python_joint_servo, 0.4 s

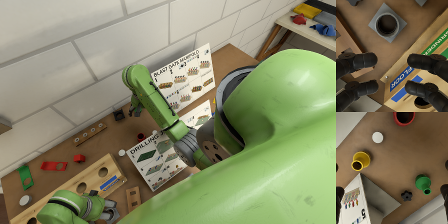R joints -3 -27 72 72 108 161 66, 436 -176 185, 0 0 -100, 70 71 0, 126, tips 19 -74 147, 18 73 147, -18 74 146, -18 -74 146. L joints -7 -67 53 120 130 134 -4, 223 181 130, 0 0 -100, 79 62 0, 31, tips 18 24 130, 18 -24 130, -18 -24 130, -18 24 130. Torso joints 845. Base. Camera 84 -39 815, 40 -31 -86, -61 -79 0
right.servo_j([-0.060, -0.471, 1.260, 1.260, 1.885, 2.816, 1.158])
right.gripper.move(0.126)
right.move_thumb(0.019, -0.074, 0.147)
right.move_index(0.018, 0.073, 0.147)
right.move_middle(-0.018, 0.074, 0.146)
right.move_ring(-0.018, -0.074, 0.146)
left.servo_j([-0.121, -1.170, 0.922, 2.096, 2.278, 2.339, -0.078])
left.gripper.move(0.031)
left.move_thumb(0.018, 0.024, 0.130)
left.move_index(0.018, -0.024, 0.130)
left.move_middle(-0.018, -0.024, 0.130)
left.move_ring(-0.018, 0.024, 0.130)
torso.move(0.845)
base.move(0.000, 0.000, 0.000)

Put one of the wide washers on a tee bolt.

right.servo_j([-0.060, -0.475, 1.277, 1.249, 1.878, 2.824, 1.151])
right.gripper.move(0.106)
right.move_thumb(0.019, -0.060, 0.147)
right.move_index(0.018, 0.060, 0.147)
right.move_middle(-0.018, 0.059, 0.147)
right.move_ring(-0.018, -0.059, 0.147)
left.servo_j([-0.056, -0.867, 0.958, 1.851, 2.143, 2.520, 0.223])
torso.move(0.842)
base.move(0.000, -0.001, 0.000)
